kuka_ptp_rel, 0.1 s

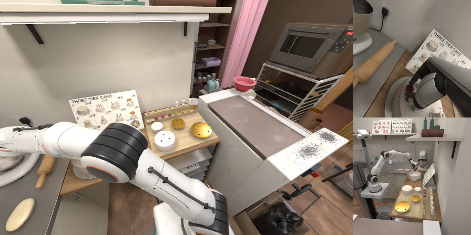R joints -56 35 73 -57 68 58, 557 540 1035, 1 0 -100, 100 -6 1, 12, tips 22 43 176, 22 87 178, 9 64 89, -14 61 79, -31 60 72. Torso joints 525. Base. Camera 20 130 1599, 70 -26 -66, -35 -94 0

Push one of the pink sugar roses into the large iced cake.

PTP_REL {A1 -0.04, A2 0.02, A3 0.31, A4 -0.05, A5 -0.28, A6 0.37}
GRIP(0.0)
